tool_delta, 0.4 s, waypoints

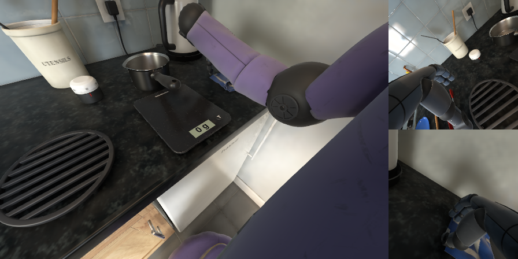R 86 229 504, 7 98 19, 86 -15 48, 36, tips 17 15 105, 26 67 106, 7 67 106. L -280 65 93, 0 100 0, 64 0 -77, 83, tips 17 11 104, 26 -92 107, 7 -92 107. Head -40 48. Camera 248, 0 74 67, 100 0 0

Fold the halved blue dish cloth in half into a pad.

R500500501500500500488t500501501i500497501m500497501 L501500500
